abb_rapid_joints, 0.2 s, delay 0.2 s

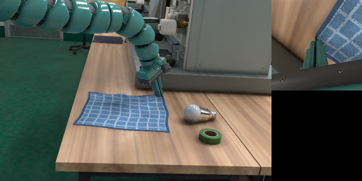R joints 27 23 -9 4 -7 -21 82, 850 -354 29, 39 -9 -92, -92 -1 -39, 2. Torso joints 660. Camera -45 -985 421, 73 60 -34, 65 -75 7
MoveAbsJ [26.7,23.5,-8.9,3.8,-7.4,-21.0,81.5], vmax, fine, tool0;
g_MoveTo 2.4;
Set_torso [660.5];

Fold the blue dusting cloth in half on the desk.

MoveAbsJ [26.4,22.5,-8.9,4.8,-8.6,-20.4,81.6], vmax, fine, tool0;
g_MoveTo 0.6;
